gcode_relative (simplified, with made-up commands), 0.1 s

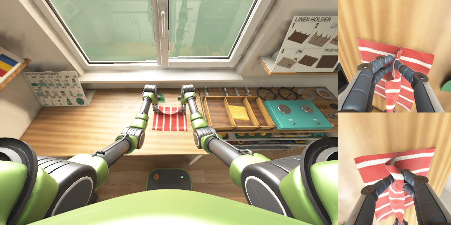R 622 -107 830, -36 8 -93, -93 -2 36, 0, tips 0 -3 146, 12 5 146, -12 6 147. L 621 104 830, -36 -8 -93, 93 -4 -36, 0, tips 0 5 147, 12 -12 148, -12 -10 149. Base. Head 0 58. Camera 104 0 1636, 53 0 -85, 0 -100 0

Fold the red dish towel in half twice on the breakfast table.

T1 G91 G1 X-0.6 Y-0.5 Z1.1 A0.3 B0.5 C-0.3 S0.0
T2 G91 G1 X-0.2 Y-0.1 Z1.3 A-0.2 B0.6 C0.2 S0.0
